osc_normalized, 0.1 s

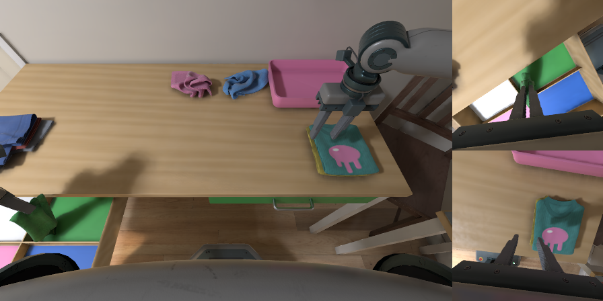R 482 -286 899, 0 0 -100, 0 -100 0, 50. L 295 574 793, 0 5 -100, -43 -90 -5, 8. Base. Head 0 57. Camera 123 1 1362, 54 0 -84, 0 -100 0

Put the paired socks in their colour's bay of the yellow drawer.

[0.000, 0.000, 0.000, 0.000, 0.000, 0.000, 0.22, -0.001, -0.026, -0.034, 0.014, -0.001, -0.001, 0.89, 0.000, 0.000, 0.000, 0.000, 0.000]
